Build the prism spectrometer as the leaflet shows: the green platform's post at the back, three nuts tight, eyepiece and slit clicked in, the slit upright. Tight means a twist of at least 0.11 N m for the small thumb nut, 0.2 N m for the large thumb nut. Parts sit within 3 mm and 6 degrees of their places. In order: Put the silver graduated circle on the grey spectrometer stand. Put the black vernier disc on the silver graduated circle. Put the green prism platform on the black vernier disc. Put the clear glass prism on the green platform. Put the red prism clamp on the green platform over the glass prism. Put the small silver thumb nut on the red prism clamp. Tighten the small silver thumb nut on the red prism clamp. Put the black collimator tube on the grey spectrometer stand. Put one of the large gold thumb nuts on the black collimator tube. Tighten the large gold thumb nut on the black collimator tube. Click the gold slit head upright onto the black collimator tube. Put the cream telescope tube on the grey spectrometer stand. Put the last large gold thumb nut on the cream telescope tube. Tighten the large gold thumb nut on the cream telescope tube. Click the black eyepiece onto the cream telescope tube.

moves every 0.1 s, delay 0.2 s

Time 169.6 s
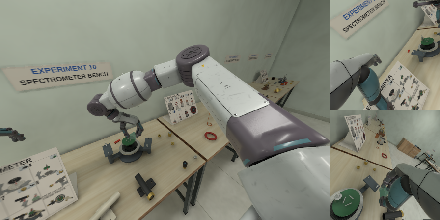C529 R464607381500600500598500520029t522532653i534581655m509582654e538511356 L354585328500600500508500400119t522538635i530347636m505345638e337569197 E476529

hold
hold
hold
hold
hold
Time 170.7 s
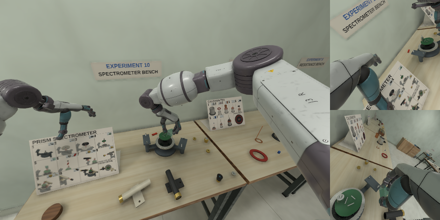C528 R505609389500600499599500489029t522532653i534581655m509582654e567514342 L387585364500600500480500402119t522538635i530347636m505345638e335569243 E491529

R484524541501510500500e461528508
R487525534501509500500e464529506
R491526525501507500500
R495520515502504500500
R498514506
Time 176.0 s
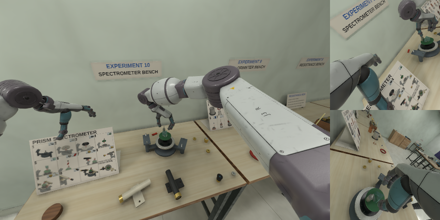C529 R498615409500600501596500470050t521522653i534593655m509593654e550526345 L387585364500600500480500402119t522538635i530347636m505345638e335569242 E491529

Lm500501500
Lt500497504i498504505m500516504
Lt501490510i495513512m500559501
Lt500484513i493518513m502588475
Lt500481512i494519511m503576458
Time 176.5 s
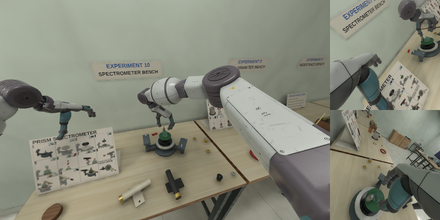C529 R498615409500600501596500470050t521522653i534593655m509593654e550526345 L387585364500600500480500402119t522534639i527350641m505368642e335569242 E491529

Lt500485507i497514506m504541457
Lm502513476
Lt500497501
Lm500501496
hold
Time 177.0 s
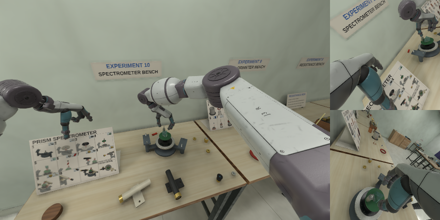C529 R498615409500600501596500470050t521522653i534593655m509593654e550526345 L387585364500600500480500402085t522514652i522371653m509445595e335569242 E491529

hold
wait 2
R504493499500495500500 L506501506500499500500
R510484499500490500500 L514503513500497499500t500493502i500509502
R521473498500482500500 L527506524500494499500t500490502i500512502
R531466497500476500500 L537510532500492499500t500488501i500514501
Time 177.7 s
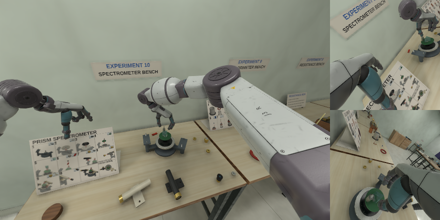C529 R499613409500600501597500475050t521522653i534593655m509593654e553523345 L389586366500600500481500402085t522514652i522371653m509446593e336570246 E491529

R538462497500472500500e552460485 L543515537500491499500t500488500i500511500
R541463496500471500500e556461480 L544518538501490499500t499490499i499510500
R543465494499471500500e561468476 L544522538501490499500t499491500i499510499
R544466494499471500500e565474472 L542523538501490499500t500491500i500511493
R547472495500470501500e568481468 L542525537501490499500t501491496i502511487
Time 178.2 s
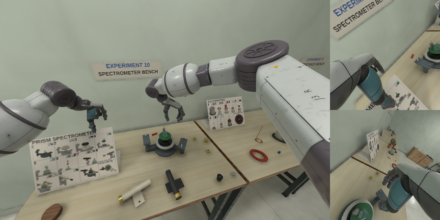C529 R517595407500600501597499523050t521522653i534593655m509593654e581504336 L409593383504600500497501400057t521496653i521391654m509446593e349580269 E491529

R550479495500470501500e569489465 L542527537501491500500t501489489i503510483
R553482494500471500500e571496460 L541527538501491500500t502490485i503509488
R555489494500471500500e571507458 L540530537501490499500t502493487i502509494
R555497494500471501500e571517455 L539532536501490499500t501493489i500503498
R555504494499471501500e568525453 L538533536501490499500t500492494i500503499
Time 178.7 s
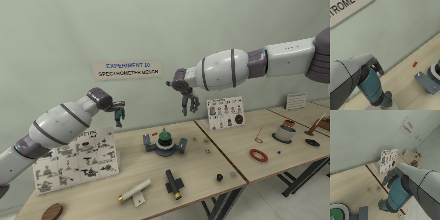C529 R543582404501600501570499572050t521522653i534593655m509593654e618499316 L430607404506600501515500401032t523480641i525409636m509446593e369588290 E491529

R554510494499471501500e563530451 L537532537502490499500t500492498i500501500
R553517494500470501500 L537534536502490499500t500498503i501506499m500500499
R551522495500470502500e552551453 L536535536501490499500t500504500i500501500m500500501
R550525495500471502500e544555455 L535535536501490499500t500502499i500501500
R550529495500472501500e534547459 L533537535502490500500t500497498m500500501
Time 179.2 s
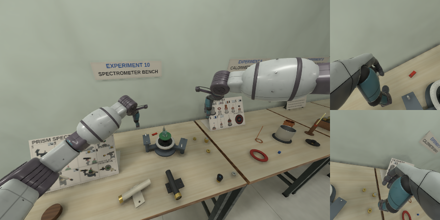C529 R572586401501600500521500598050t521522653i534593655m509593654e650517291 L450624423509600503533500405020t524471635i525416635m509445592e393595305 E491529

R547530496500472501500e525535464 L531537534502490500500
R543531496500473501500e517525472 L529541531501491499500i500501500
R540526497500475502500 L526537531502493499500t501492497i502509497m500500497
R533521497500480502500 L522537526502495500500t500498500i500501500m500500499
R525517498499486501500 L518542518501496500500i500498501
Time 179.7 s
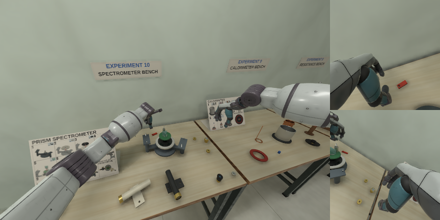C529 R596601398502600501468500595050t521522653i534593655m509593654e662535274 L467643442510599504548499412018t524469633i525416635m509446593e421596316 E491529

R514509499500492500500 L511533512m500500501
R504502500500497500500 L503521506m500500501
L498511502
hold
hold
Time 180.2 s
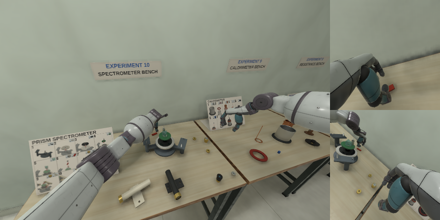C529 R605607398501600501451500587050t521522653i534593655m509593654e663537272 L473660450510599505552499415016t524468634i526416635m509446593e435597318 E491529

hold
hold
hold
L500501499
L500502498
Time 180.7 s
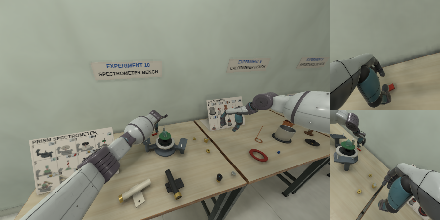C529 R605607398501600500451500587050t521522653i534593655m509593654e663537272 L474660450510599506552500415017t524468634i526416635m509446593e435597318 E491529

L499504498
L499505498
L499505498e494502499
L499505498501501500500e494502499
L499505498e495503498
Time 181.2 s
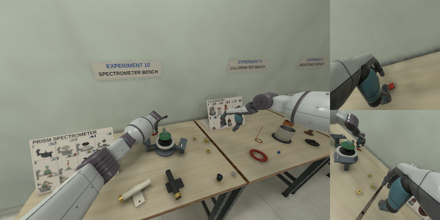C529 R605607398501600501451500587050t521522653i534593655m509593654e663538272 L474662449510599506552500415017t524468634i526416635m509446593e434598318 E491529

L499504498500501500500
L499506497
L499506497
L500504498
L500505498500501500500
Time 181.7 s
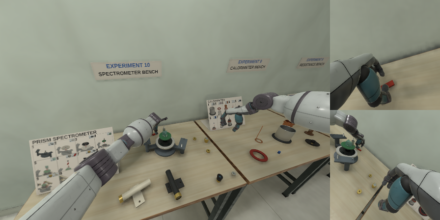C529 R605607398501600500451500587050t521522653i534593655m509593654e663537272 L473664447510599506551500414017t524468634i526416635m509446593e432600316 E491529

L500505499
L500506499
L500506500
L500506500
L500505500
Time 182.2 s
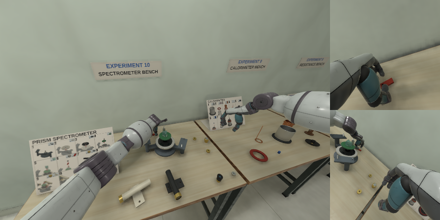C529 R605607398501600501451500587050t521522653i534593655m509593654e663537272 L473667447510599506550500414017t524468634i526416635m509446593e432601316 E491529

L500506500
L500506500
L500506500
L500506500
L500506500
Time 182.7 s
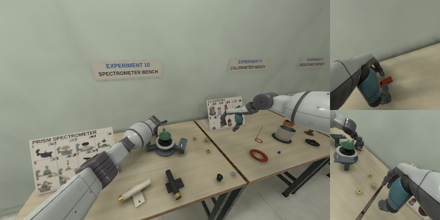C529 R605607398501600501451500587050t521522653i534593655m509593654e663537272 L473670447510599506550500414017t524468634i526416635m509446593e434602315 E491529

L499506500
L499505500
L500500500
hold
hold
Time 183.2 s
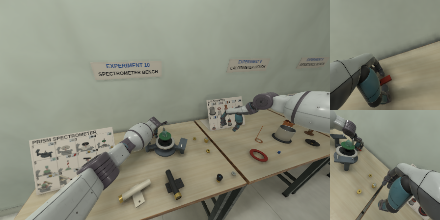C528 R605606398501600501451500587050t521522653i534593655m509593654e663538272 L473673447510599506550500414016t524467633i526416635m509446593e434602316 E491529

hold
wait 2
Lt500499500i500501500
Lt500496500i500504500
Lt500495500i500505500
Li500505500
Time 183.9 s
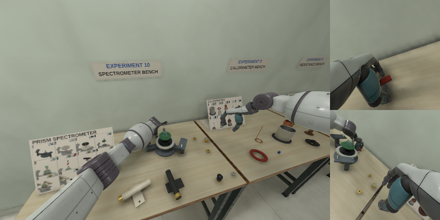C529 R605607398501600501451500587050t521522653i534593655m509593654e663537272 L473672447510599506550500414015t524466633i526417635m509446593e434602315 E491529

Li501505500
Li501505500
Lt500499500i501505500
Lt500498500i500505500
Lt500497500i500505500
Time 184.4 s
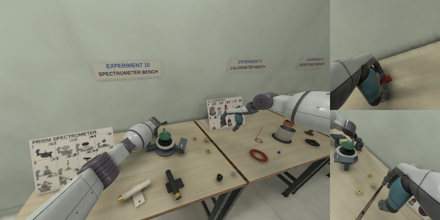C529 R605607398501600501451500587050t521522653i534593655m509593654e663537272 L473672447510599506550500414007t524462633i527425636m509446593e434602315 E491529

L500501500t500500499i500501499
L500502500t501497498i501503498m500500498
L500503500t501493497i501506496m500501496
Lt501492497i501508496
L500502500m500500496
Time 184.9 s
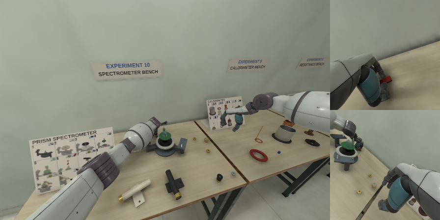C529 R605607398501600501451500587050t521522653i534593655m509593654e663537272 L473673447510599506550500414004t524461632i527427635m509446591e435602315 E491529

L500503500t501491497i502509496m500500496
Lm500500496
Lm500500496
hold
Lm500500496
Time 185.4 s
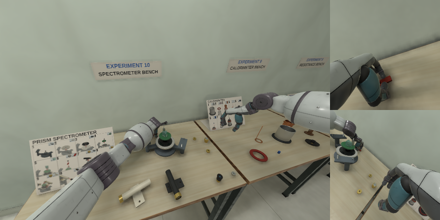C528 R605607398501600501451500587050t521522653i534593655m509593654e663538273 L473673447510599506550500414003t524461632i528427635m509446585e435603316 E491529

hold
Lm500500497
Lm500499498
hold
L500501501
hold
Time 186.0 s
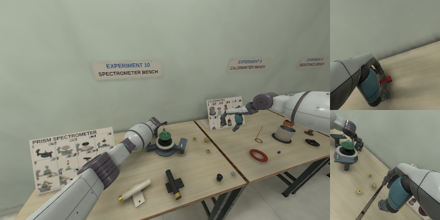C528 R605607398501600501451500587050t521522653i534593655m509593654e663537273 L473673447510599506550500414004t524460632i528427635m509445580e435602316 E491529

L500500500
L500496500m500499499
L500490500
L500475499500502500500
L501462497500505500500
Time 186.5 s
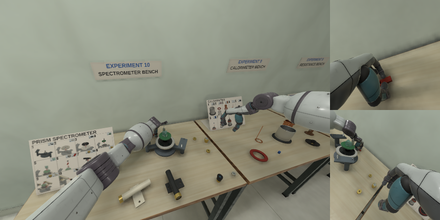C529 R605606397501600501451500587050t521522653i534593655m509593654e663537272 L473671447510599506550500414004t524460633i528428635m509444579e434602315 E491529

L503450494500512500500
L506442491500520499500e465485500
L508437489499526499500e463480501
L510437487499530499500e468478502
L512439484499531499500
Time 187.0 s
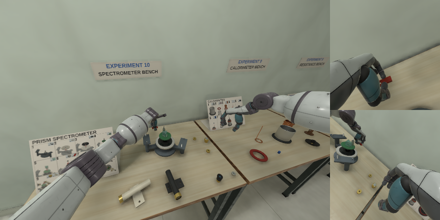C529 R605606398500600501451500587050t521522653i534593655m509593654e663537272 L475644443511599504525501403004t524460633i528428635m509444579e418596315 E491529

L513438483499531499500
L515438481499532499500
L516441478499532499500
L519443475499531499500
L522447472498531499500e499475508
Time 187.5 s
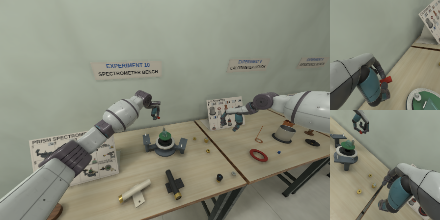C529 R605607398501600500451500587050t521522653i534593655m509593654e663537272 L483611433511599498468501405004t524460633i528428635m509444579e408585317 E491529

L525463469498531499500
L526484467499531499500
L523515471498532499500
L517539479498532500500
L510553488498529500500
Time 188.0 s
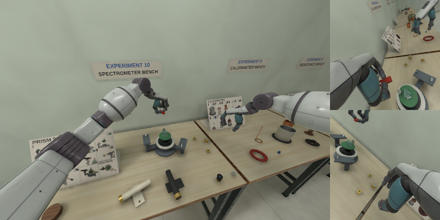C528 R605607398501600500451500587050t521522653i534593655m509593654e663538273 L495598417508599492422501438004t524460633i528428635m509444579e410580319 E491529

L506555495499525499500
L503544498499517499500
L502529499499509500500
L500513499500504500500
L500504499
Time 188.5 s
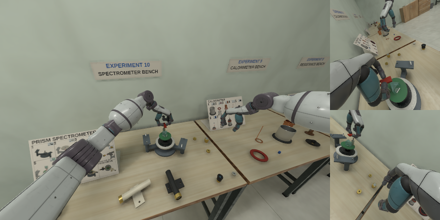C529 R605606397501600500451500587050t521522653i534593655m509593654e663537272 L498622413504599488404501472004t524460633i528428635m509444579e419588318 E491529

hold
hold
hold
L500501500499499500500
L500500500498498499500
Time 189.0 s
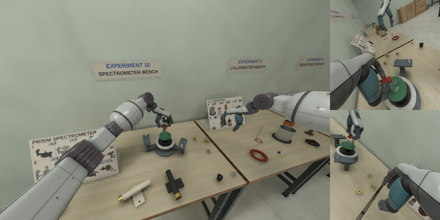C529 R605606398501600501451500587050t521522653i534593655m509593654e663537272 L498624413505599488404501473004t524460633i528428635m509444579e419589319 E491529

L500500501498498499500
L499500501498499499500
L499502500498499499500
L500504500
L500506500
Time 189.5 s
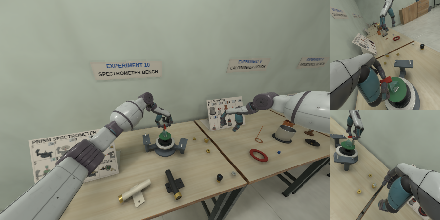C529 R605606398501600501451500587050t521522653i534593655m509593654e663537272 L498624413507599485405502470004t524460633i528428635m509444579e420589319 E491529

L500505500
L500506500
L500506500
L500506500e498499499
L500505500
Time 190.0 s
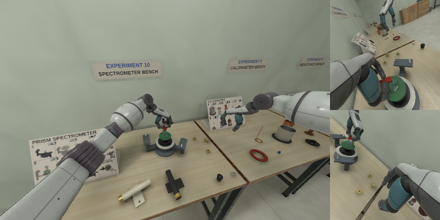C529 R605606398501600501451500587050t521522653i534593655m509593654e663537272 L498627413507599485405502470004t524460633i528428635m509444579e420590318 E491529

L500505500
L500506499
L500506500
L500505500
L500506500
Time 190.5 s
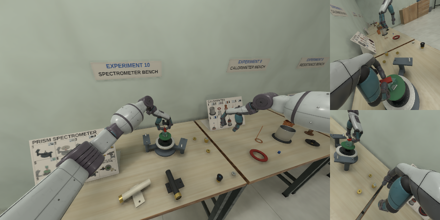C529 R605607398501600501451500587050t521522653i534593655m509593654e663537272 L498630413507599485405502470004t524460633i528428635m509444579e420591318 E491529

L500505500
L500500500
hold
hold
hold
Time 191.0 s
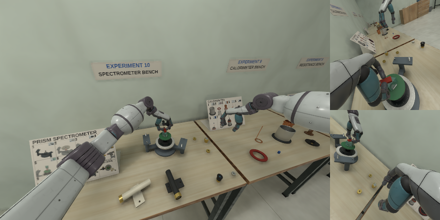C529 R605607398501600500451500587050t521522653i534593655m509593654e663537272 L498631413507599485405502470004t524460633i528428635m509444579e420591318 E491529

hold
hold
Lt501494498i500506497
Lt500498499i500502499
Lt500501500i500499500
hold
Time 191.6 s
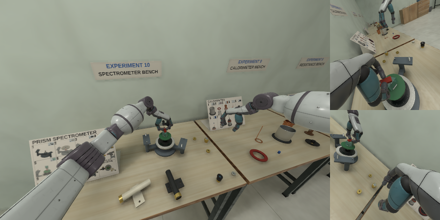C529 R605607398501600501451500587050t521522653i534593655m509593654e663537272 L498631413507599485405502470004t524461633i527427635m509444579e420591318 E491529

Lt500501500i500499500
Lt500501500i500499500
Lt500504500i500496500
Lt500508502i499490500m500501505
Lt500510502i498489500m500502509
Lt500505500m500502509
Lt500500499i499497500m500500507
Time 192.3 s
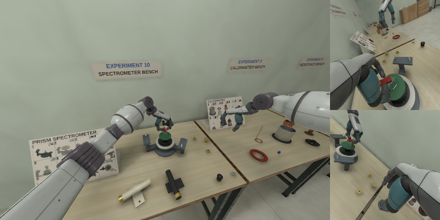C529 R605607398501600501451500587050t521522653i534593655m509593654e663537272 L498631413507599485405502470017t524469634i526417635m509445583e420591318 E491529

Lm500499505
Lm500500503
Lm500499504
Lm500500504
Lm499499504
Lm499500504
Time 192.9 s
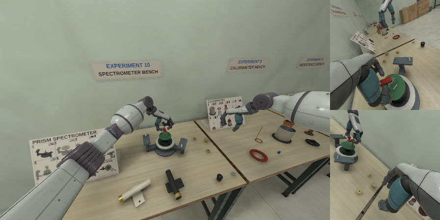C529 R605607398501600501451500587050t521522653i534593655m509593654e663537272 L498630413507599485405502470018t524469633i525414635m509446592e420591318 E491529

hold
Rt500496501i498506502m499494497
Rt500484502i495519502m498475482
Rt500475501i491528500m498467463
Rt501473499i493528497m500471447 Lm501499502
Rt500479497i492518496m501485463
Rt500488497m501496478
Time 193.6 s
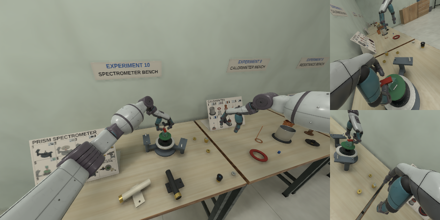C529 R605607398501600500451500587067t521503655i527617656m507563626e663537272 L498630413507599485405502470018t524469633i525414635m508446593e420591318 E491529

Ri497502499m501499492 Lm500500502
hold
hold
Lm500500501
hold
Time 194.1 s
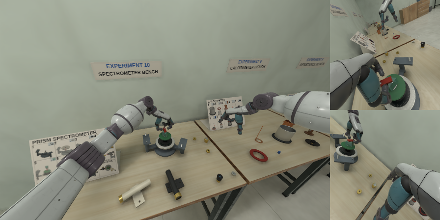C529 R605607398501600501451500587085t521487652i521629653m509554593e663537272 L498630413507599485405502470018t524469633i525414635m509445594e420591318 E491529

Lm499500501
R500500500
R500502496500498500500 L500499499
R500505490500495500500t500506501i500499500 L499494499
R501511481500490500500t500510501i500496501 L496484497500498500500m500501500
R502516473500486500500t500512501i500493501 L493474495500496500500
R502521469500483501500t500511500i500491501 L483472488501492501500m501500499
R502525468499482501500t500511500i500490501 L471475480501487502500
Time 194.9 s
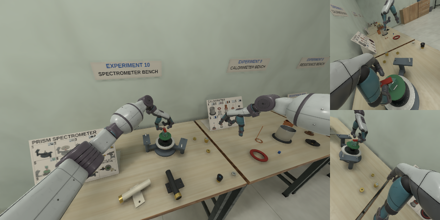C529 R605610392501600501442500582076t521494653i521626653m509554593e666541267 L497626412507599485405502468018t524469633i525414635m508446594e417590317 E491529

R500527468499482500500t500511500i500490500 L462482474502483502500
R499528469499481500500t500511500i500489500 L457486471502481502500e442508468
R501529470499481501500t500511500i500489500 L455490469501481502500e444506466
R502529471499482501500t500512500i500489500 L456491469501481501500e449504465
R503531471499482500500t500511500i500489500 L457494469501481502500
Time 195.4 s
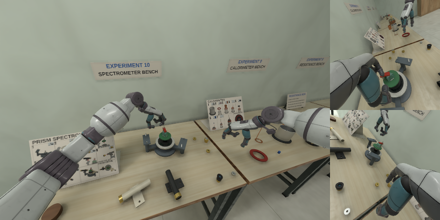C529 R606624375501600501418500558050t521511653i522610654m509554593e668546259 L479615400506599490418499443018t524469633i525414635m509446593e389593304 E491529

R502530473499481500500t500509500i500489500 L457492470501481502500
R501532474499481500500t500501500i500489500 L456493470501482502500
R501533476499482500500t500501500i500495500 L455495470501482502500
R501533480499485500500t500501500i500496500 L455495470501481503500
R500532485499488500500t500503500 L456495469501481503500
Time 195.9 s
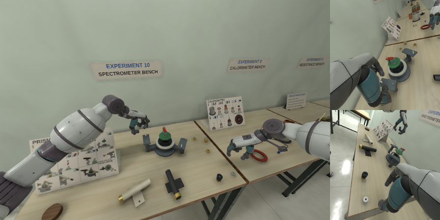C529 R607640361500600501404500526030t521523653i522593655m509554593e668548259 L455611384505600496443499418018t524469633i525414635m509446593e365594283 E491529

R501526491499492500500t500501500i500498500 L457496470501482503500
R501518497499496500500t501505499i501493499m500500498 L459496471501482503500
R500509499t500501500i500499500m500501500 L467497477500486502500
R500504500t500504500i500496500m500500499 L478499485500491501500
Rt500499501i500503501m500500501 L489500493500495501500
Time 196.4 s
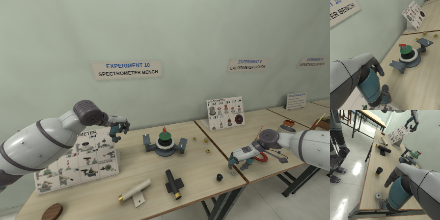C529 R607654355500600500401500510024t522526653i522587654m509554592e667548263 L432608367501600500475500403018t524469633i525414635m509446593e350591262 E491529

Ri500502500
L500500501
Rt500499500
hold
R500504499
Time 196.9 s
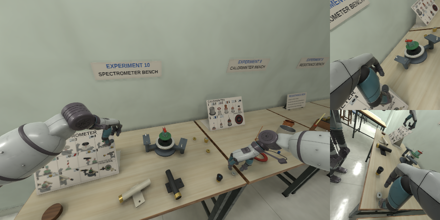C529 R607654355500600500401500511026t522526653i522590654m509554593e667548263 L428608365500600500481500402018t524469633i525414635m509446593e348590260 E491529

R500511498
R500519498
R500523499
R500519499
R500513499
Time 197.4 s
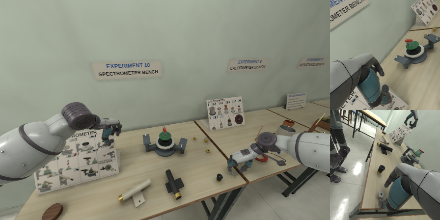C528 R607660355500600500401500511026t521526653i522590654m509554593e666549266 L428608365500600500481500402018t524469633i525414635m509446593e348590260 E491529

R500506500
R500502500
R500500500
Rt500502500
Rt500505500i500497500
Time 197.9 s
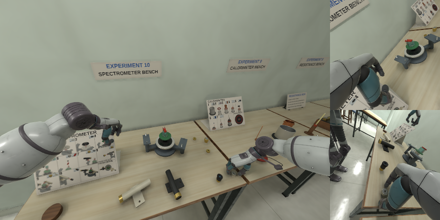C529 R607665354500600500401500511026t521526653i522590654m509554593e665550268 L428608365500600500481500402018t524469633i525414635m509446593e348590260 E491529

Rt500505500i500496500
Rt500505500
Rt500504500i500496500
Rt500504500i501496500
Rt500504500
Rt499504500i500496500
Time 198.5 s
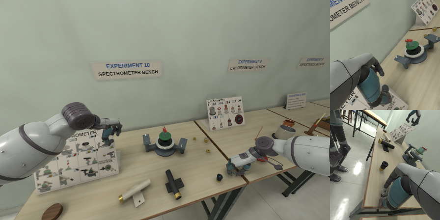C529 R607665354500600500401500511017t522532653i523585655m509554593e665550268 L428608365500600500481500402018t524469633i525414635m509446593e348590260 E491529

Rt500504500i500496500
Rt500504500
Rt500504500i500496500
Rt500504500i501496500
Rt500501500i500499500
